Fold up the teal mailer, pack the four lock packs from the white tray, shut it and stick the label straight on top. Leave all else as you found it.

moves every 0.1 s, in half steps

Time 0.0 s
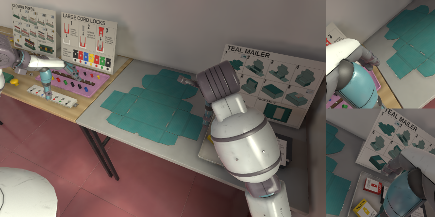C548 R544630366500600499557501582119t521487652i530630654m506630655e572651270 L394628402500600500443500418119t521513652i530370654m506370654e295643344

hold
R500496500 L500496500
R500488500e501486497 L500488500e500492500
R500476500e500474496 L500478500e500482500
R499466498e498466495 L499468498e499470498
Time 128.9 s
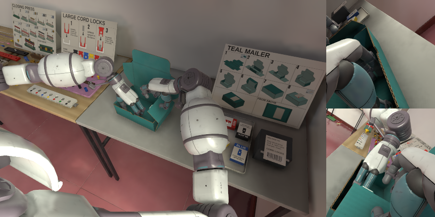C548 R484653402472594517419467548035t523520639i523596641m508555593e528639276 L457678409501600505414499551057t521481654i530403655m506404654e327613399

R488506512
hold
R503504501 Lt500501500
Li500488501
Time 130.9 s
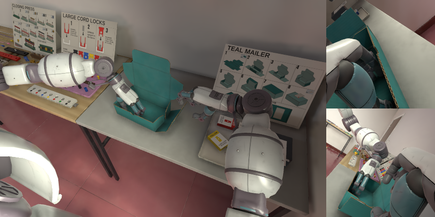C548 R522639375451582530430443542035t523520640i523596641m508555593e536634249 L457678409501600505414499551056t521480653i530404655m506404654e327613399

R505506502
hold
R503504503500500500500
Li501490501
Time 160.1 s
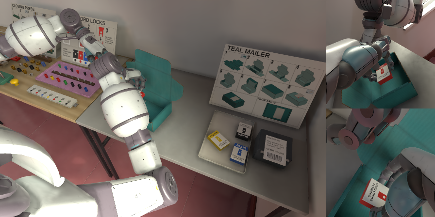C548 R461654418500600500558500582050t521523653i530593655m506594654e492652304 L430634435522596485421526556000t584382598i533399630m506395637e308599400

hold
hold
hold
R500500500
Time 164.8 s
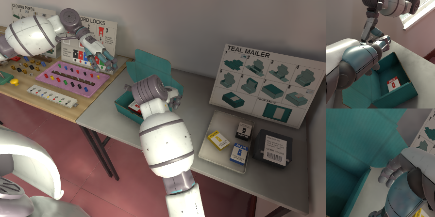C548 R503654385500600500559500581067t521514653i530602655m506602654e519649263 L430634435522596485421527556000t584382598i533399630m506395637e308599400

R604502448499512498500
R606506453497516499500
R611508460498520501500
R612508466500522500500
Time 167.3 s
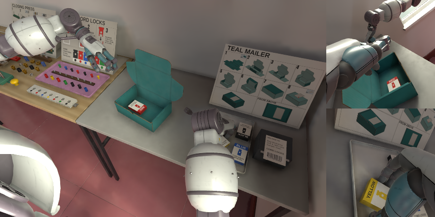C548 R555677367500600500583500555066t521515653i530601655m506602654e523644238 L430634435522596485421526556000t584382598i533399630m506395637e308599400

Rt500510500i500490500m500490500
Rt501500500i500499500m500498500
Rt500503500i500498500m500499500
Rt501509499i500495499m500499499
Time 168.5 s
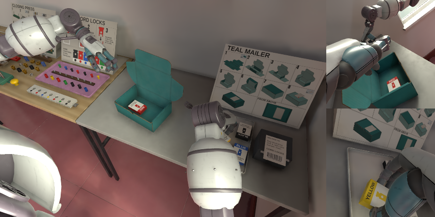C548 R554667367500600500583500555050t521523653i530593654m506594654e526642239 L430634435522596485421526556000t584382598i533399630m506395637e308599400

R453408512e513494540
R426436519e497508547
R405464526e484520553
R394482531e472528556
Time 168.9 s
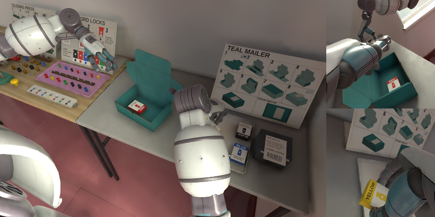C548 R539655371500600500583500555050t521523653i530593654m506594654e526643248 L430634435522596485421526556000t584382598i533399630m506395637e308599400

R391490530e467530558
R393492534e465528559
R395494535498496501500
R396496541498490501500
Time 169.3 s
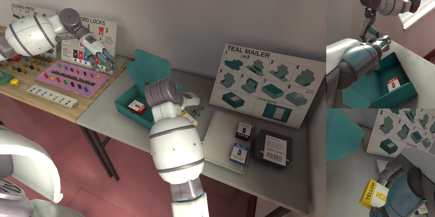C548 R517654378500600500582500557050t521523653i530593654m506594654e519649259 L430634435521596485421526556000t584382598i533399630m506395637e308599400

R399496549500486500500
R404500555501482502500
R409500562501478502500e474508566
R412504567498474501500e479502566
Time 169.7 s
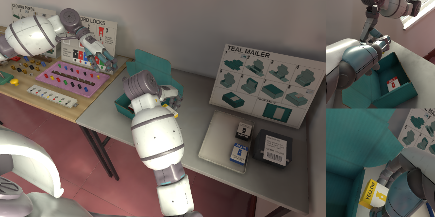C548 R497653389500600500574500567050t521523653i530593654m506594654e512652272 L429634435521596485421526556000t584382598i533399630m506395637e308599400

R415502570500472500500e479500566
R416502572501470502500t502514498i499491499e475498563
R422504567501470502500
R449502544501480502500
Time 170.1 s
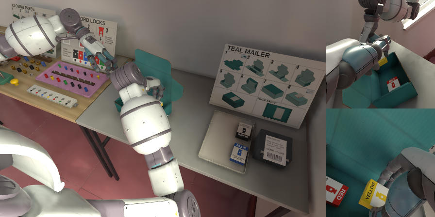C548 R481654403501600499559500581050t522523653i530593655m506593654e507651286 L430634435521596485421526556000t584382598i533399630m506395637e308599400

R481502517
hold
hold
hold
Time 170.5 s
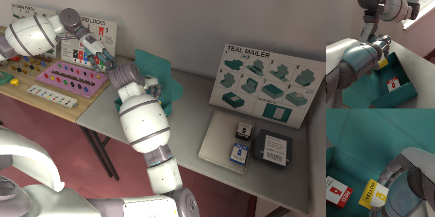C548 R480654404500600500558500581050t522523653i529593655m506593654e506651288 L430634435522596485421526556000t584382598i533399630m506395637e308599400

hold
R501540502
R503582503
R503606501
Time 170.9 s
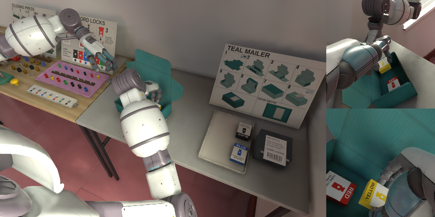C548 R480664404500600499558501581050t522523653i529593655m506593654e505653284 L429634435522596485421526556000t584382598i533399630m506395637e308599400

R503594501e493514459
R499572498
R501548497t500511499i500493499m500497500
R499524498t500504500i500498500m500499500
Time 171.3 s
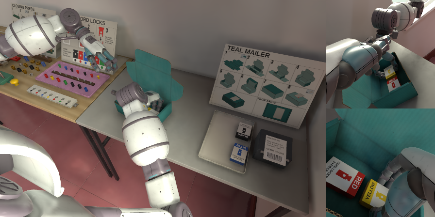C548 R480677404500600500558500581050t522523653i529593655m506594654e504655278 L430634435522596485421526556000t584382598i533399630m506395637e308599400

Rt500499500i500501500m500501500
hold
Rt500499500i500501500m500501500
Ri500501500m500501500
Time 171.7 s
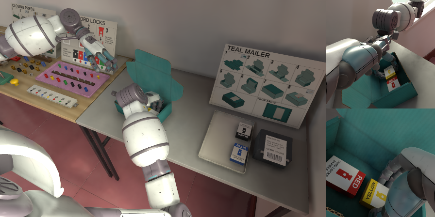C548 R480678404500600500558500581054t521521653i530595655m506595654e504656278 L430634435522596485421526556000t584382598i533399630m506395637e308599400

Rt500497500i500503500m500503500
Rt500493500i500507500m500506500
Rm500506500
Rt500496500m500503500
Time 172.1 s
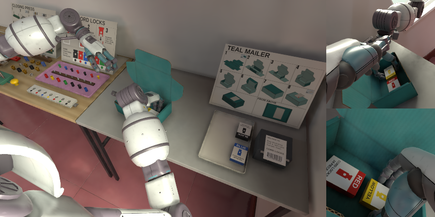C548 R480678404500600500558500581065t521515653i530601655m506601654e504656278 L430634435522596485421526556000t584382598i533399630m506395637e308599400

Rm500501500
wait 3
R500454500
R500408500
R507380497e523478542
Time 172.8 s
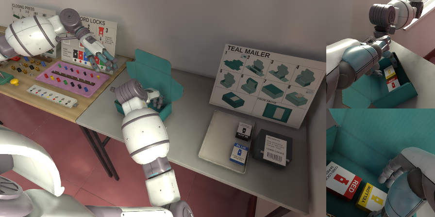C548 R481669404500600500558500581067t521514653i530602655m506601654e504655281 L430634435522596485421526556000t584382598i533399630m506395637e308599400

R517396484e530476528
R546430460
R573466437
R590492421498498501500
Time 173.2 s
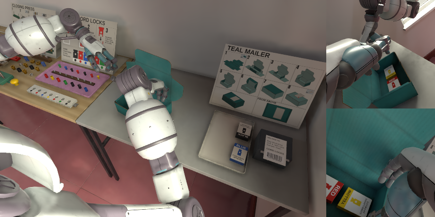C548 R489654397500600500558500581067t521514653i530602655m506601654e512651279 L429634436522596485421527556000t584382598i533399630m506395637e308599400

R592496420500496500500m500501500
R592500425500490500500e565466395
R594502430499484498500e572454390
R598502435497474499500
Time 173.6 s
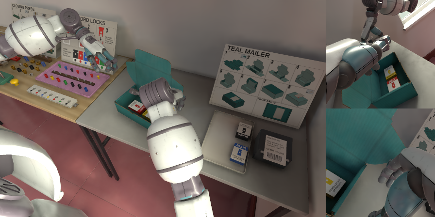C548 R507654382500600500552500585068t521514653i530602655m506602654e525644257 L429634435522596485421526556000t584382598i533399630m506395637e308599400

R600502439498466501500
R603506442499458503500
R604506444501452502500
R608506446500446500500
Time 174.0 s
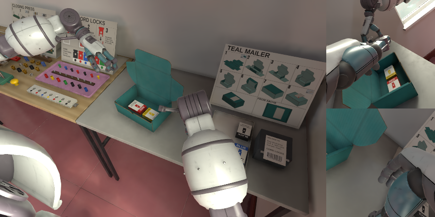C548 R528655370500600499526501596068t521514653i530602655m506602654e540628234 L430634435522596485421526556000t584382598i533399630m506395637e308599400

R608506448500444500500
R609506450501444502500e552394438
R610506452499444503500e541410458
R609508450499444503500e530432478
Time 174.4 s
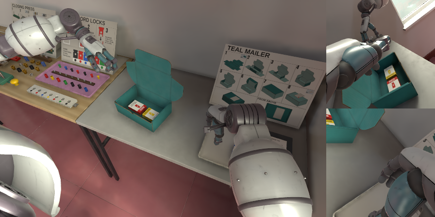C548 R547656361501600500492500600068t521514653i530602655m506602654e551606221 L430634435522596485421526556000t584382598i533399630m506395637e308599400

R609506450501444502500e520454491
R609508450501444502500e513480510
R602506453498448501500
R565506469498466501500
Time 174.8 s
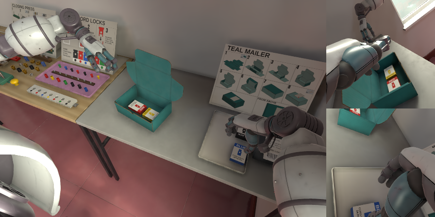C548 R571657349500600501450499587068t521514653i530602655m506602654e554600221 L430634435522596485421526556000t584382598i533399630m506395637e308599400

R526504489
hold
R498500501497500499500
hold
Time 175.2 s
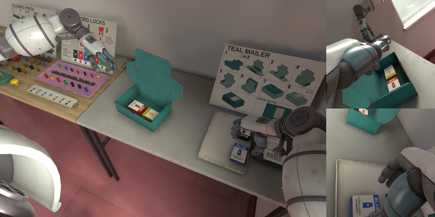C548 R574657348500600501445499584068t521514653i530602655m506602654e554600223 L429634435522596485421526556000t584382598i533399630m506395637e308599400

R502512499497490499500
R502528499498470501500
R501542502500454500500
R499548503500448500500
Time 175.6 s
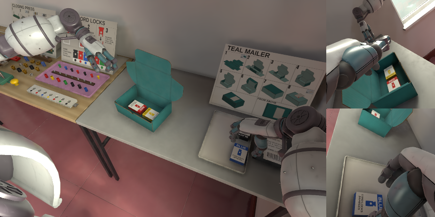C548 R574661348500600500434500575068t521514653i530602655m506602654e554604229 L430634435521596485421526556000t584382598i533399630m506395637e308599400

R499550503497450499500
R499554503497456499500
R498554501497468499500
R500550500498484501500
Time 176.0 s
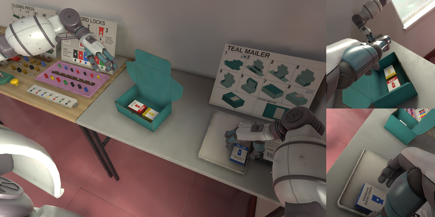C548 R574671348500600501413500550068t521514653i530602655m506602654e553610240 L430634435521596485421526556000t584382598i533399630m506395637e308599400

R500536500t500503500i500497500m500497500
R498518501t500507500i500493500m500493500
Rt500510500i500490500m500490500
Rt500500499i501500500m500498500
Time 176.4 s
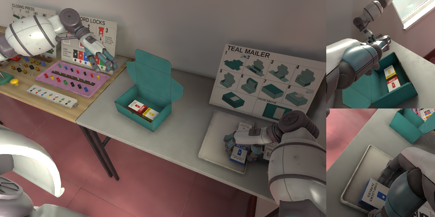C548 R574677348499600500411500547059t521518654i529597655m506597654e552612241 L430634435521596485421526556000t584382598i533399630m506395637e308599400

Rt500504500i500498500m500499500
R500502500t500508499i500495499m500498499
Rt501510499i500493499
Rt501510499i500494499m500496500
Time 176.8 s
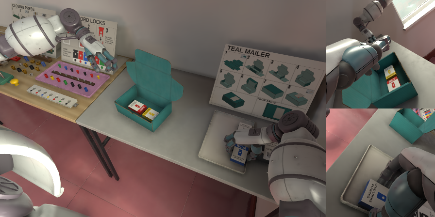C548 R574677348500600500412500547051t521522653i530593655m506594654e552612241 L430634435522596485421526556000t584382598i533399630m506395637e308599400

Rt501510499i500493499m500496500
Rt501511499
Rt501513498i500492499m500496499
R500494500t501515498i500491499m500495499
R500454500
R495412502
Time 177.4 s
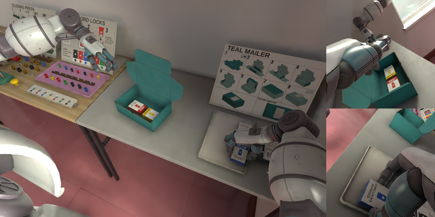C548 R574675348500600500411500547050t521522653i530592655m506593654e552611241 L430634435521596485421526556000t584382598i533399630m506395637e308599400

R473392514
R445410524500500500500
R420442537
R405472546
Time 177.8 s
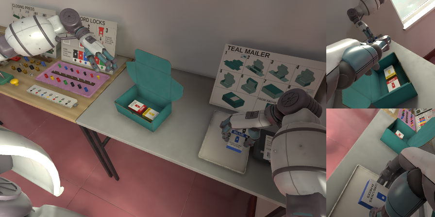C548 R564656353501600500412501547050t521522653i530592655m506593654e555607240 L429634435522596485421526556000t584382598i533399630m506395637e308599400

R394490551e491522524
R392494552e491524528
R393494549
R393496549
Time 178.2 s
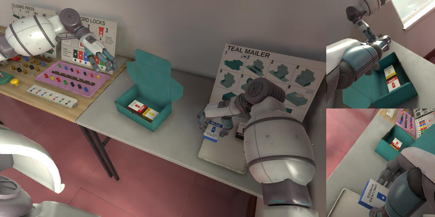C548 R543655363501600499411501546050t521522653i530592655m506593654e553612246 L430634435521596485421526556000t584382598i533399630m506395637e308599400

R394492551
R394494551501502502500
R394496553501512502500
R396496556503522501500
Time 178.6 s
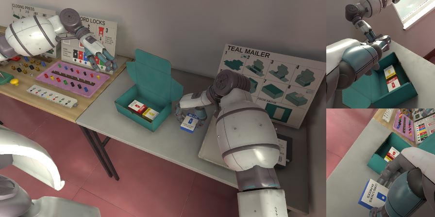C548 R521653373501600499413501549050t521522653i530592655m506593654e549619255 L430634435521596485421526556000t584382598i533399630m506395637e308599400

R397498558503536501500
R400498561503548501500
R407498562503558501500
R415500561503562501500
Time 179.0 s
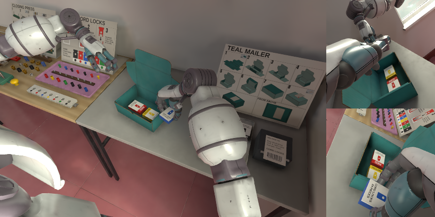C548 R503653384500600499428501570050t521522653i530592655m506593654e542627263 L430634435521596485421526556000t584382598i533399630m506395637e308599400

R425500557504566500500
R430502555504568500500e434560540
R434502553504568500500e423564549
R434504553502566499500
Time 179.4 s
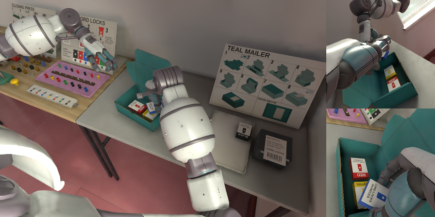C548 R486653397499600499473501596050t521522653i530592655m506593654e530638272 L430634435521596485421526556000t584382598i533399630m506395637e308599400

R434504553502566499500
R435502555501568497500
R435502555501568497500
R435502555501568497500
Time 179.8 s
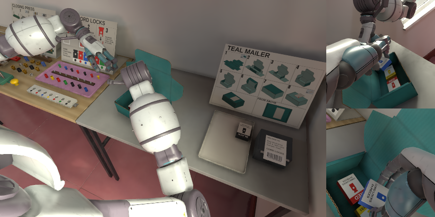C548 R473654408499600499519501598050t521522653i530592655m506593654e511649287 L430634435521596485421526556000t584382598i533399630m506395637e308599400

R434504553501568497500
R437504550500564496500e407510587
R457502532500540496500e452496560
R484500514500516496500
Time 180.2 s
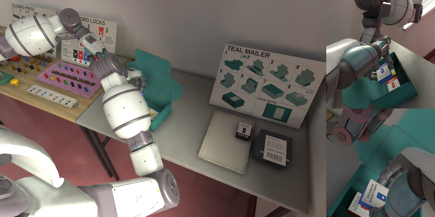C548 R461654418499600500557500582050t521522653i530592655m506593654e493652303 L429634435522596485421526556000t584382598i533399630m506395637e308599400

hold
hold
hold
R500502500
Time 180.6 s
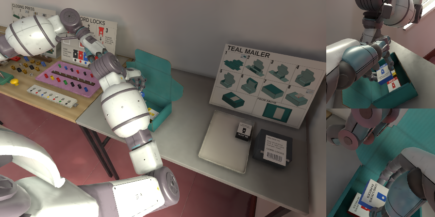C548 R461654417500600500558500582050t521522653i530592655m506593654e493652304 L430634435521596485421526556000t584382598i533399630m506395637e308599400

hold
R500504500
hold
R502502499
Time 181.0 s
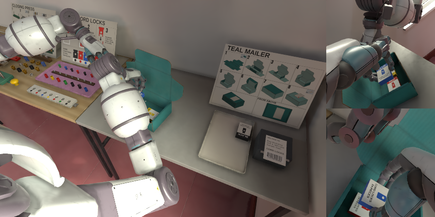C548 R461654418501600500558500582050t521522653i530592655m506593654e493652304 L430634435522596485421526556000t584382598i533399630m506395637e308599400

hold
hold
hold
R501534502
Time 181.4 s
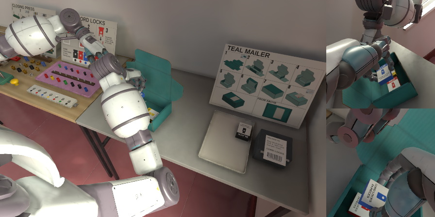C548 R461655418501600500558499582050t521522653i530592655m506593654e493652304 L430634435522596485421526556000t584382598i533399630m506395637e308599400

R502568504
R501584502
R501568502e499512472
R500550500e501506478
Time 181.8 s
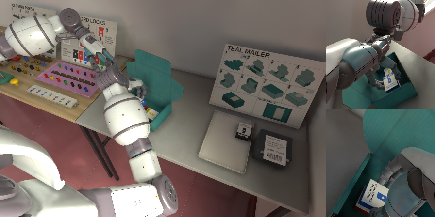C548 R461669418501600500558500582050t521522653i530592655m506593654e492655298 L430634435522596485421526556000t584382598i533399630m506395637e308599400

R499536498t500511499i499493499m500496499e500506485
R499520498t500504500i500498500m500499500
Rt500499500i500501500m500501500
hold
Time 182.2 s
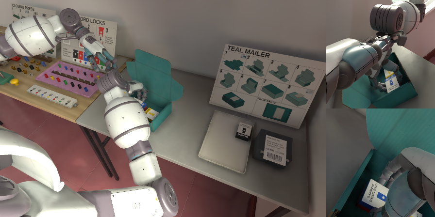C548 R461672418501600500558500582053t521521653i530594655m506594655e492656296 L429634435522596485421526556000t584382598i533399630m506395637e308599400

Rt500499500i500501500m500501500
Rm500501500
Rt500497500i500503500m500503500
Rt500493500i500508500m500506500
Rm500506500
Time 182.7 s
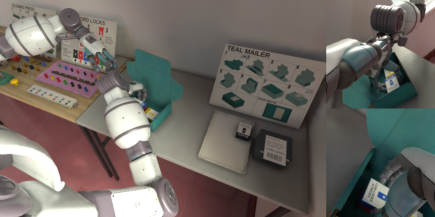C548 R461673418500600500558500582060t521517653i530598655m505598655e492656296 L430634435522596485421526556000t584382598i533399630m506395637e308599400

Rt500496500
Rt500499500i500501500
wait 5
R500498500
hold
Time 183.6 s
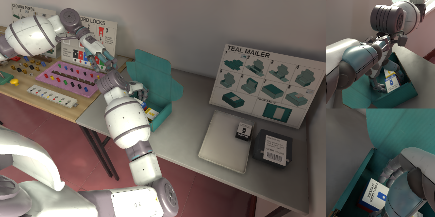C548 R461673418500600500558500582068t521514653i530602655m505602655e492656296 L430634435522596485421526556000t584382598i533399630m506395637e308599400

hold
hold
R500454500
R504410498
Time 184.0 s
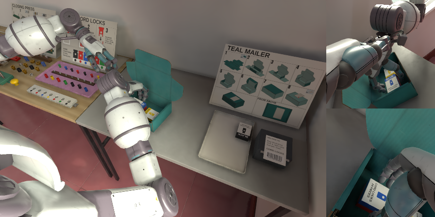C548 R461670418500600500558500582068t521514653i530602655m505602655e492655297 L430634435521596485421526556000t584382598i533399630m506395637e308599400

R523396483e523478523
R546426460498500501500e541484493
R572458440e556492458
R587486429e561498430
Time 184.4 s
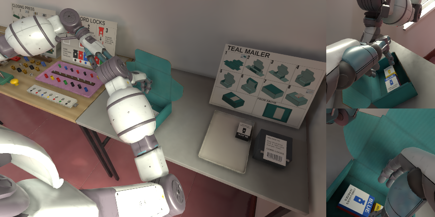C548 R469654411500600501558499582068t521514653i530602655m505602655e499652296 L429634435522596485421527556000t584382598i533399630m506395637e308599400

R593498424e563498415
R593498424e561494410
R592500425e558490409
R592500427e558484407
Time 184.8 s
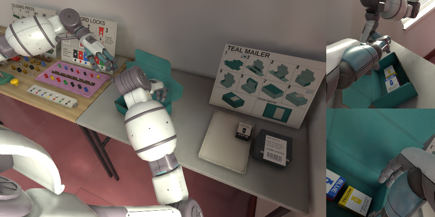C548 R486654398500600500558500582068t521514653i530602655m505602655e511651278 L430634435522596485421526556000t584382598i533399630m506395637e308599400

R594500430498498501500e559476406
R599500437498494501500m500501500
R606500447500486500500
R610504458499480498500
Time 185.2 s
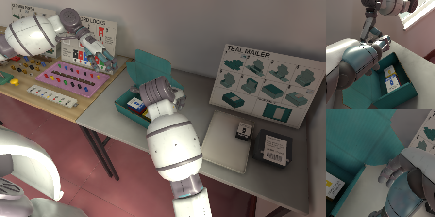C548 R505654384500600500555500583068t521514653i530602655m505602655e523645259 L430634435522596485421526556000t584382598i533399630m506395637e308599400

R614504472499474498500
R616504486500468500500
R618504496501464502500
R620506500501462502500
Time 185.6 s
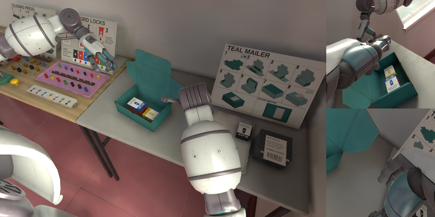C548 R531655379500600500534500594068t521514653i530602655m505603655e536633245 L430634435522596485421526556000t584382598i533399630m506395637e308599400

R620506504500460500500
R620504504500460500500
R620504504501460502500
R620508504501460502500
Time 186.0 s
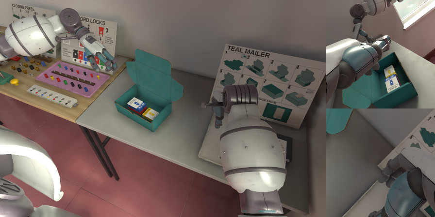C548 R552656380500600499510501600068t521514653i530602655m505603655e547620243 L430634435522596485421526556000t584382598i533399630m506395637e308599400

R621508506500460500500
R620506504500460500500
R620504504500460500500
R611506504500462500500
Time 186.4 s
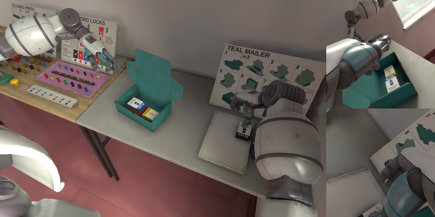C548 R577657381500600500481500598068t521514653i530602655m505603655e552614251 L430634435521596485421526556000t584382598i533399630m506395637e308599400

R569504503500476500500
R527502501
hold
hold
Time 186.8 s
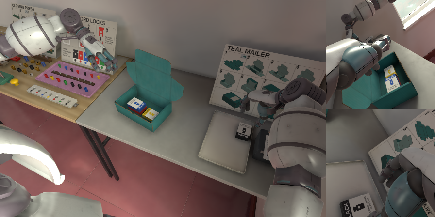C548 R589658381499600500467500594068t521514653i530602655m505603655e553613258 L430634435521596485421526556000t584382598i533399630m506395637e308599400

R497498499501500497500
hold
hold
R500512500500478500500
